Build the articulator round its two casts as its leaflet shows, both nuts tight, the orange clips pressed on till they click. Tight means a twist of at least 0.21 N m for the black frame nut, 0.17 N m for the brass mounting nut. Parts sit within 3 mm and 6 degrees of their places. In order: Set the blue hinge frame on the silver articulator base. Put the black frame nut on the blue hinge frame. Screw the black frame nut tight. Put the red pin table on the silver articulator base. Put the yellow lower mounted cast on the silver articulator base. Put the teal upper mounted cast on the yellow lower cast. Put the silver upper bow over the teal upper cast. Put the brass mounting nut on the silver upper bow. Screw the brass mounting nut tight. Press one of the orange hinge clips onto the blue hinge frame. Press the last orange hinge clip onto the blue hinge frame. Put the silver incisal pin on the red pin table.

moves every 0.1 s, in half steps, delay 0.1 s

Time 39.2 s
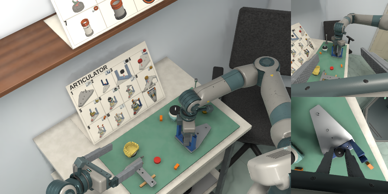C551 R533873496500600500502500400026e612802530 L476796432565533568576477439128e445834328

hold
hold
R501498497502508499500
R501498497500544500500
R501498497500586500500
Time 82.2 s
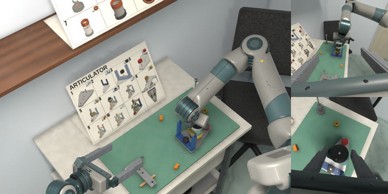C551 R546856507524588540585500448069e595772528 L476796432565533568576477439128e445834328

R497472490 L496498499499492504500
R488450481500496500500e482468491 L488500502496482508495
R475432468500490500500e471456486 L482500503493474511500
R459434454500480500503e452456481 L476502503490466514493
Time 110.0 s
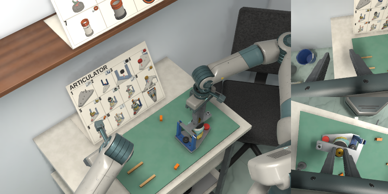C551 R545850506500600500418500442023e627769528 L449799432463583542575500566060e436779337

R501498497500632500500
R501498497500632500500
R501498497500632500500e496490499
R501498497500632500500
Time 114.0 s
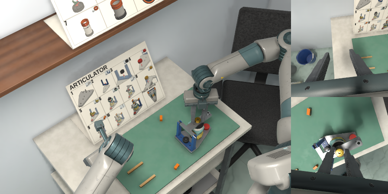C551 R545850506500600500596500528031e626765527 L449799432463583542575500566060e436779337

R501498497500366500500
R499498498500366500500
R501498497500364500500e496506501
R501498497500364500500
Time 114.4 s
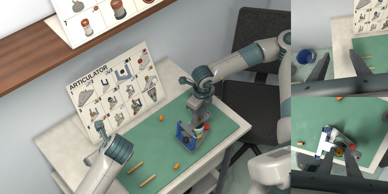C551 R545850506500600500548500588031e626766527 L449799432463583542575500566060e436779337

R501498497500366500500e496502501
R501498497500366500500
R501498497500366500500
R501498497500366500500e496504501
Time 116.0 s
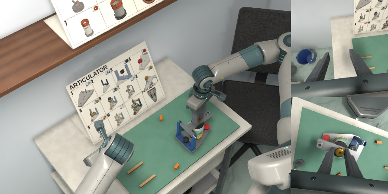C551 R545850506500600500453500412031e627770528 L449799432463583542575500566060e436779337

R499498498502408499500
hold
R499498496500484500500
R501498497500496500479
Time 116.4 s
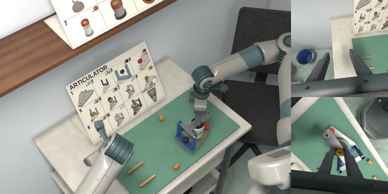C551 R545850506500600500491500400031e626770528 L449799432463583542575500566060e436779337

R501498497500500500500
hold
hold
R501498497500508500500
R501498497500544500500e496494499
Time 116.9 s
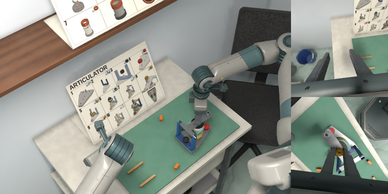C551 R545850506500600500491500400023e626770528 L449799432463583542575500566060e436779337

R501498497500586500500
R501498497500618500500
R501498497500630500500e494494500
R501498497500634500500
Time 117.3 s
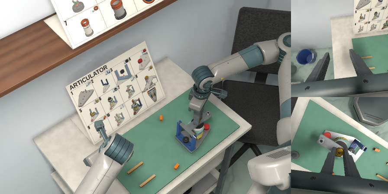C551 R545850506500600500438500422023e626770528 L449799432463583542575500566060e436779337

R501498497500634500500
R501498497500634500500e496494499
R501498497500634500500
R501498497500634500500
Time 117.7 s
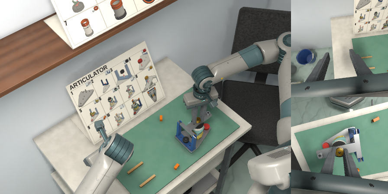C551 R545850506500600500401500488023e626769528 L449799432463583542575500566060e436779337

R501498497501634502500e497492499
R499498498501634502500
R499498498501636502500
R499498498500636500500e494494500
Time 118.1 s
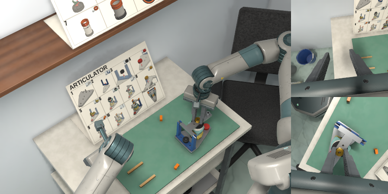C551 R545850506500600500422500562023e626768528 L449799432463583542575500566060e436779337

R499498498500636500500
R499498498501634502500
R499498498503634501500e496492499
R499498498502634499500
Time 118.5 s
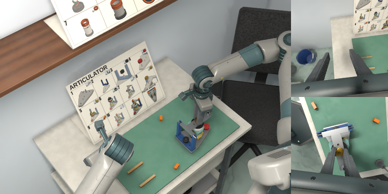C551 R545850506500600500489500599023e626767527 L449799432463583542575500566060e436779337

R499498498500634500500
R499498498500634500500e496492499
R500498500501634502500
R500498500502634499500
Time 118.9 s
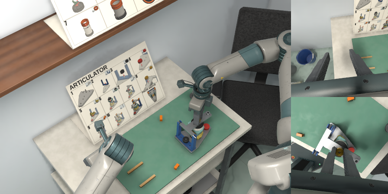C551 R545850506500600500562500578023e626766527 L449799432463583542575500566060e436779337

R500498500502636499500e494492500
R500498500502636499500
R501498497502636499500e493488498
R501498497502634499500
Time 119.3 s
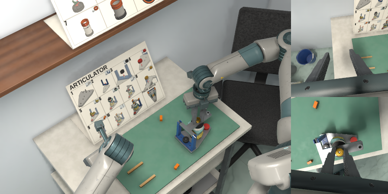C551 R545850506500600500599500510023e626765527 L449799432463583542575500566060e436779337

R502498499502634499500
R502498499500634500500e496492499
R502498499500628500500
R502498499500592500500
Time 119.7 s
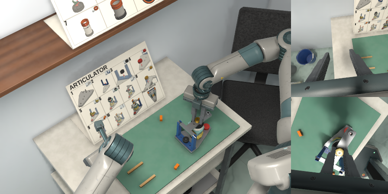C551 R545850506500600500578500438023e626764527 L449799432463583542575500566060e436779337

hold
hold
hold
hold
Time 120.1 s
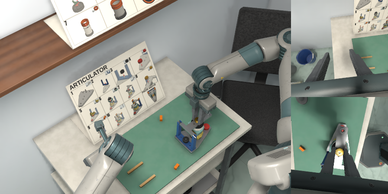C551 R545850506500600500563500422023e626763527 L449799432463583542575500566060e436779337

R502498499500500500515
R502498499500500500508
hold
hold
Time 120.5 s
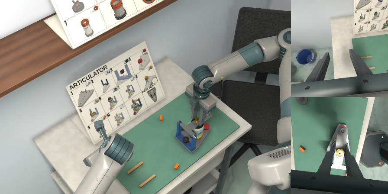C551 R545850506500600500563500422031e626764527 L449799432463583542575500566060e436779337

R501498496500492500500
R501498496500456500500
R501498496502414499500e492500500
R501498497502382499500
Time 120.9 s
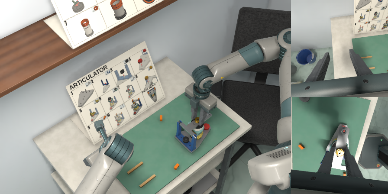C551 R545850506500600500577500437031e626764527 L449799432463583542575500566060e436779337

R501496497500370500500
R501496497500366500500e496504501
R501498497500366500500
R501498497500366500500
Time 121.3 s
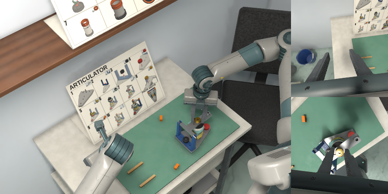C551 R545850506500600500600500509031e626765527 L449799432463583542575500566060e436779337

R501498497500366500500e496506501
R501498497500366500500
R499498498500366500500
R499498498500366500500e494504502
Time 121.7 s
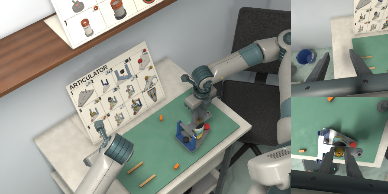C551 R545850506500600500564500576031e626766527 L449799432463583542575500566060e436779337

R499498498500366500500
R501498497500366500500
R501498497500366500500e496504501
R501498497500366500500
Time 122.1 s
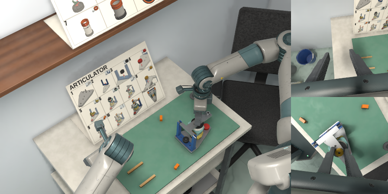C551 R545850506500600500492500600031e626767527 L449799432463583542575500566060e436779337

R501498497500366500500
R501498496500366500500e496504501
R501498497500366500500
R499496498500366500500
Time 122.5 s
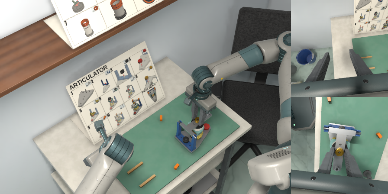C551 R545850506500600500424500564031e626768528 L449799432463583542575500566060e436779337

R501496497500366500500e496504501
R501498497500366500500
R501498497500366500500
R501500497500366500500e496504501
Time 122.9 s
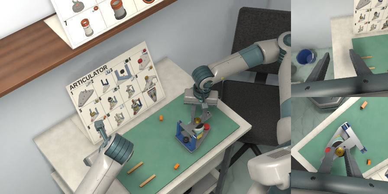C551 R545850506500600500400500491031e626769528 L449799432463583542575500566060e436779337

R499498498500366500500
R499498498500366500500
R501496497500366500500e496504501
R501498497502366499500
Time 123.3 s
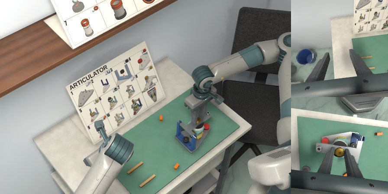C551 R545850506500600500436500424031e627770528 L449799432463583542575500566060e436779337

R501498497502374499500e492498500
R501498497502410499500
R501498497500452500500
hold
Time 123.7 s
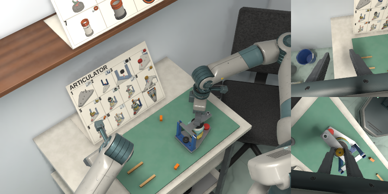C551 R545850506500600500488500401031e626770528 L449799432463583542575500566060e436779337

R501498497500496500479
hold
hold
hold
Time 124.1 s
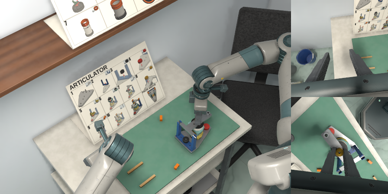C551 R545850506500600500490500401023e627770528 L449799432463583542575500566060e436779337

R499498498500508500500
R499498498500544500500
R499498498500586500500
R499498498500618500500e494496500
R499498498500630500500
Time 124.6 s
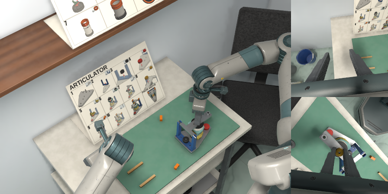C551 R545850506500600500461500408023e626770528 L449799432463583542575500566060e436779337

R501498497500634500500e496492499
R501498497500634500500
R501498497500634500500e496492499
R499498498500634500500
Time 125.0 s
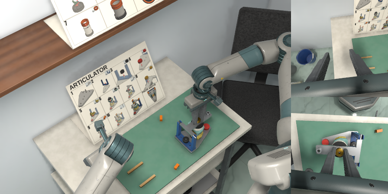C551 R545850506500600500408500462023e626769528 L449799432463583542575500566060e436779337

R499498498500634500500
R499498498500634500500e496492499
R501498497501634502500
R501498497501634502500
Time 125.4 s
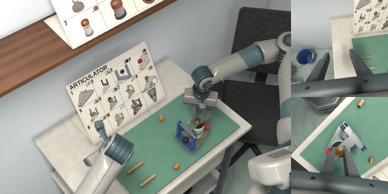C551 R545850506500600500407500538023e626768528 L449799432463583542575500566060e436779337

R501498497500634500500e496494499
R500498500500634500500
R499498498500634500500
R501498497502634499500e494492500
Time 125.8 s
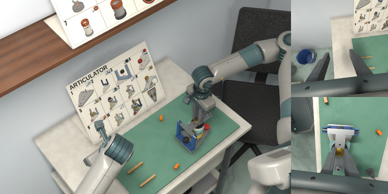C551 R545850506500600500461500592023e626767528 L449799432463583542575500566060e436779337

R501498497502634499500
R501498497500634500500
R501498497500634500500e497490499
R501498497500634500500
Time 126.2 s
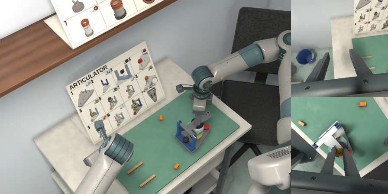C551 R545850506500600500538500593023e626766527 L449799432463583542575500566060e436779337

R501498497500634500500
R499498498500634500500
R499498498500634500500e491490499
R499498498500634500500
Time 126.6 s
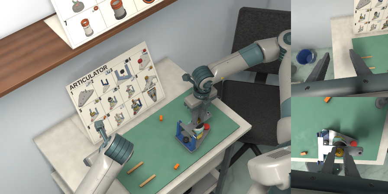C551 R545850506500600500592500539023e626765527 L449799432463583542575500566060e436779337

R501498497500634500500
R501498497500634500500e493490498
R501498497500634500500
R499498498500628500500
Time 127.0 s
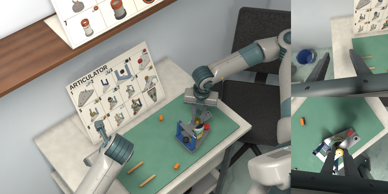C551 R545850506500600500593500462023e626764527 L449799432463583542575500566060e436779337

R499498498500592500500
hold
hold
R499498498500504500500
